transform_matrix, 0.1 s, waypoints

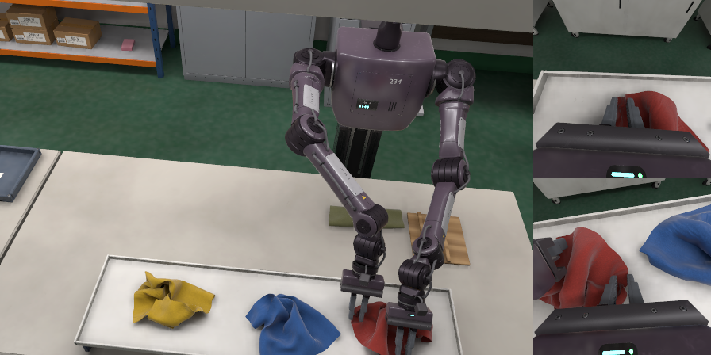R 705 -39 882, 55 -5 -84, -8 -100 1, 17. L 797 80 882, 67 -4 -74, -6 -100 0, 16. Base. Camera 1409 -264 2130, -69 -4 -72, -9 100 3
right matrix: 0.835 -0.079 0.545 0.705 -0.063 -0.997 -0.048 -0.039 0.547 0.005 -0.837 0.882; gripper: 0.017
left matrix: 0.739 -0.063 0.670 0.797 -0.048 -0.998 -0.041 0.080 0.672 -0.002 -0.741 0.882; gripper: 0.016
base: 0.000 0.000 0.000

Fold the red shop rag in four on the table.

right matrix: 0.838 -0.078 0.541 0.704 -0.064 -0.997 -0.044 -0.036 0.542 0.003 -0.840 0.879; gripper: 0.010
left matrix: 0.743 -0.059 0.666 0.796 -0.044 -0.998 -0.039 0.078 0.667 0.000 -0.745 0.879; gripper: 0.009
